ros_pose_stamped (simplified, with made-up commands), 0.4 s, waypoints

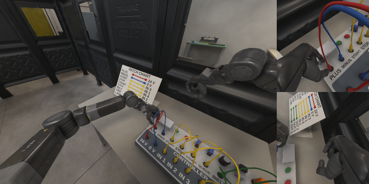R 461 -270 1093, 0 0 -100, 98 22 0, 12, tips 17 28 107, 18 66 108, 7 44 74, -10 41 66, -22 39 60. L 444 -101 901, -27 -20 -94, -48 88 -5, 11, tips 15 -28 124, 15 -65 125, 6 -44 73, -10 -40 62, -21 -39 57. Base. Head 0 34. Camera 106 -3 1387, 80 0 -61, 0 -100 0
right_pose: {position: {x: 0.4611, y: -0.2695, z: 1.0926}, orientation: {x: -0.624, y: -0.782, z: 0.000, w: 0.002}}
right_gripper: {position: 0.0122}
right_thumb: {thumb_x: 0.0171, thumb_y: 0.0276, thumb_z: 0.1066}
right_index: {index_x: 0.0177, index_y: 0.0660, index_z: 0.1077}
right_middle: {middle_x: 0.0065, middle_y: 0.0437, middle_z: 0.0738}
right_ring: {ring_x: -0.0100, ring_y: 0.0407, ring_z: 0.0663}
right_little: {little_x: -0.0216, little_y: 0.0387, little_z: 0.0598}
left_pose: {position: {x: 0.4440, y: -0.1010, z: 0.9009}, orientation: {x: 0.239, y: -0.955, z: 0.067, w: 0.160}}
left_gripper: {position: 0.0111}
left_thumb: {thumb_x: 0.0148, thumb_y: -0.0284, thumb_z: 0.1240}
left_index: {index_x: 0.0151, index_y: -0.0652, index_z: 0.1248}
left_middle: {middle_x: 0.0060, middle_y: -0.0439, middle_z: 0.0729}
left_ring: {ring_x: -0.0101, ring_y: -0.0403, ring_z: 0.0619}
left_little: {little_x: -0.0214, little_y: -0.0395, little_z: 0.0566}
base: {forward: 0.0000, left: 0.0000, turn_left: 0.000}
head: {pan: -0.001, tilt: 0.601}

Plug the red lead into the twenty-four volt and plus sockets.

right_pose: {position: {x: 0.4607, y: -0.2691, z: 1.0928}, orientation: {x: -0.624, y: -0.782, z: 0.000, w: 0.002}}
right_gripper: {position: 0.0121}
right_thumb: {thumb_x: 0.0172, thumb_y: 0.0271, thumb_z: 0.1066}
right_index: {index_x: 0.0174, index_y: 0.0662, index_z: 0.1079}
right_middle: {middle_x: 0.0066, middle_y: 0.0437, middle_z: 0.0738}
right_ring: {ring_x: -0.0101, ring_y: 0.0407, ring_z: 0.0658}
right_little: {little_x: -0.0211, little_y: 0.0392, little_z: 0.0594}
left_pose: {position: {x: 0.4588, y: -0.0773, z: 0.9920}, orientation: {x: 0.262, y: -0.949, z: 0.069, w: 0.160}}
left_gripper: {position: 0.0129}
left_thumb: {thumb_x: 0.0149, thumb_y: -0.0270, thumb_z: 0.1241}
left_index: {index_x: 0.0152, index_y: -0.0657, index_z: 0.1250}
left_middle: {middle_x: 0.0060, middle_y: -0.0438, middle_z: 0.0745}
left_ring: {ring_x: -0.0101, ring_y: -0.0398, ring_z: 0.0654}
left_little: {little_x: -0.0214, little_y: -0.0396, little_z: 0.0585}
base: {forward: 0.0000, left: 0.0002, turn_left: 0.000}
head: {pan: -0.003, tilt: 0.601}
